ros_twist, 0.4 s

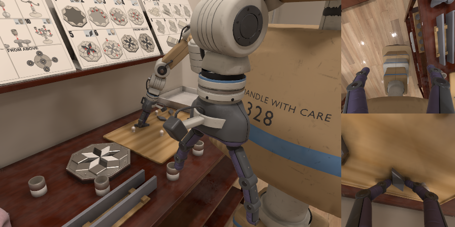R -30 -720 783, 19 -30 -94, 84 55 0, 29, tips 0 -23 146, 0 23 147. L 283 -32 1032, 0 0 -100, 0 -100 0, 126, tips 0 75 146, 0 -74 147. Base. Camera 513 140 1276, -59 -70 -40, -77 64 1

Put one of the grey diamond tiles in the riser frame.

right_twist: {linear: {x: 0.000, y: 0.000, z: 0.000}, angular: {x: 0.00, y: 0.00, z: 0.00}}
right_gripper: {position: 0.010}
right_thumb: {thumb_x: 0.000, thumb_y: 0.021, thumb_z: -0.006}
right_index: {index_x: 0.000, index_y: -0.027, index_z: -0.008}
left_twist: {linear: {x: 0.000, y: 0.000, z: 0.000}, angular: {x: 0.00, y: 0.00, z: 0.00}}
left_gripper: {position: 0.126}
left_thumb: {thumb_x: 0.000, thumb_y: 0.000, thumb_z: 0.000}
left_index: {index_x: 0.000, index_y: 0.000, index_z: 0.000}
cmd_vel: {linear: {x: 0.000, y: 0.000}, angular: {z: 0.000}}
